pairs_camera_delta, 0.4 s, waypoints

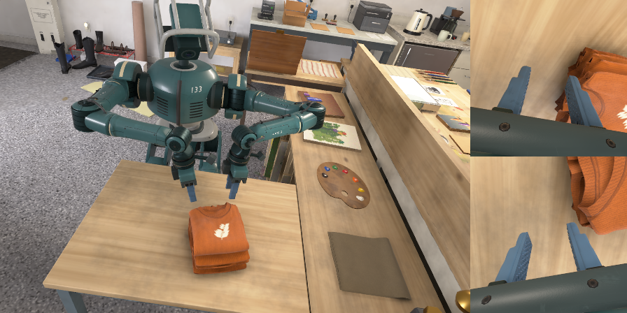R -142 120 980, 9 81 58, 22 55 -81, 44. L -15 116 1010, -20 84 51, 22 54 -81, 43. Base. Camera 802, 12 -78 -61

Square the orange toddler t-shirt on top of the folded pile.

R: position x=-3 y=-33 z=-22 rotation rx=-5.1 ry=+0.2 rz=-1.2 grip=+14 | L: position x=+5 y=-33 z=-20 rotation rx=-5.1 ry=+0.2 rz=-1.2 grip=+15 | base forward=+0 left=+0 turn_left=+0.0
